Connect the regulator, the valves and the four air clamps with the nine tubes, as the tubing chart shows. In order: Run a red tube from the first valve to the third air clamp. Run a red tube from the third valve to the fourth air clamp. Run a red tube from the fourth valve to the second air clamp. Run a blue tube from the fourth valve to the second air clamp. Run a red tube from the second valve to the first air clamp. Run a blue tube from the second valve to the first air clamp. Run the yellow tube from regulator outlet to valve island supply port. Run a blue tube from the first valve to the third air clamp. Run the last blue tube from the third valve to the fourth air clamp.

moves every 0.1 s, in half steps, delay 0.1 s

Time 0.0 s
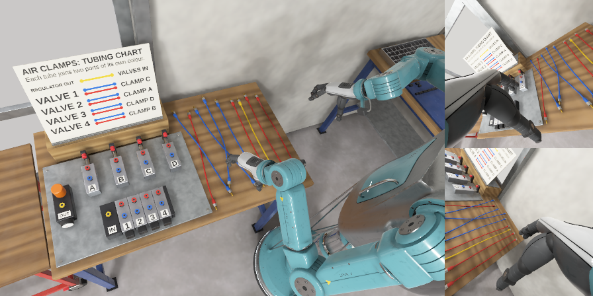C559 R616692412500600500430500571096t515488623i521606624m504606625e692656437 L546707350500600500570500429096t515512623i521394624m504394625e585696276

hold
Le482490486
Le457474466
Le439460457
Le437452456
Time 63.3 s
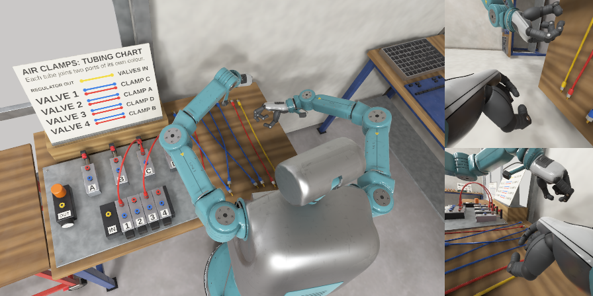C559 R576759431461577450410477536011t518529606i517565608m506543574e668702406 L547735470481576562404501471011t518472606i518434607m506457574e491711379

R514520424505464487500 L508558506492496498500
R513520421506464488500 L508560506491496500500
R513520421506464488500 L508560506491494500500
R515518422506464488500 L508558506492494498500
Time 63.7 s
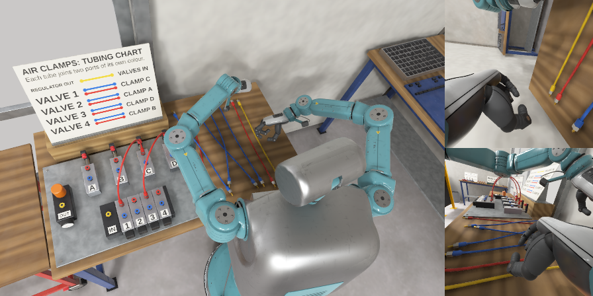C559 R581764412484583446401486507011t518529606i517565608m506543574e667698406 L549750472479580556406499466011t518472606i518434607m506457574e495715380

R515520422506464485500 L508558506492496498500
R513520421506464485500 L509558505491496500500
R514520420506466488500 L509558505491494500500
R514520420506466488500 L508558506492494498500
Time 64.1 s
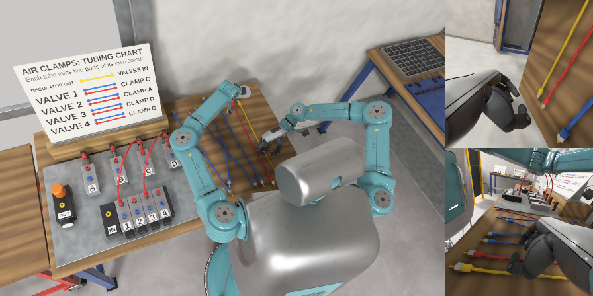C559 R585769395506586449402496481011t518529606i517565608m506543574e663693407 L550762473478584549407498463011t518472606i518434607m506457574e499721382

R514520420505464487500 L508558506492494498500
R512518428504466488500 L506554505492496498500
R508512454504480493500 L505534503496498500500
R504504484 L502512501
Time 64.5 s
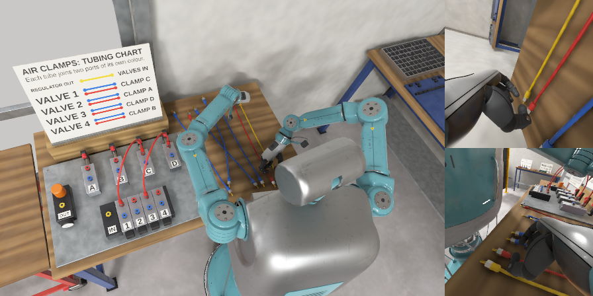C559 R587772384521587455407503463011t518529606i517565608m506543574e656690407 L551771473478586545408497461011t518472606i518434607m506457574e504725382

hold
hold
hold
R496500500494500512500
R491500500489500526500
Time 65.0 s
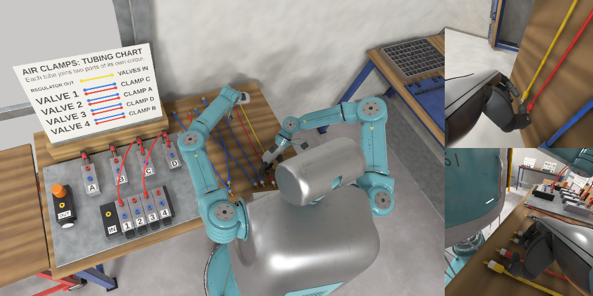C559 R587772383520587454407503463011t518529606i517565608m506543574e657692407 L551771473478586545408497461011t518472606i518434607m506457574e504725382

R490500502487500534500
R491500500487500534500
R491500500485502533500
R490502502486502531500
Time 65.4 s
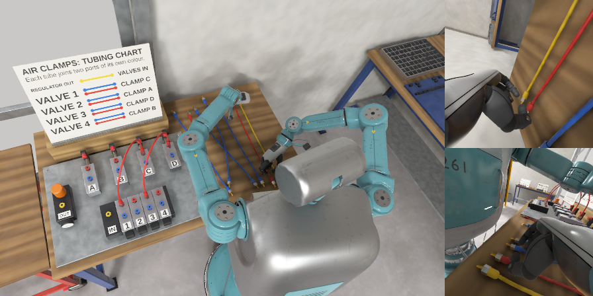C559 R585772383500584446409477464011t518529606i517565608m506543574e666704407 L552771473478586545408497461011t518472606i518434607m506457574e504725382

R493506501490500529500
R495510502493500523500
R496514500494500512500
R498518499
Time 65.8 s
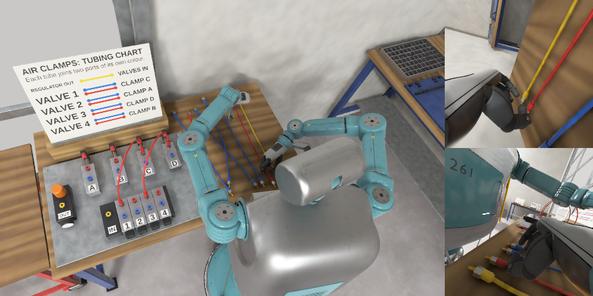C559 R582773383484578440416458467011t518529606i517565608m506543574e669714406 L552771473478586545408497461011t518472606i518434607m506457574e504725382

R501518498
R502518501
R507512504
R515504506
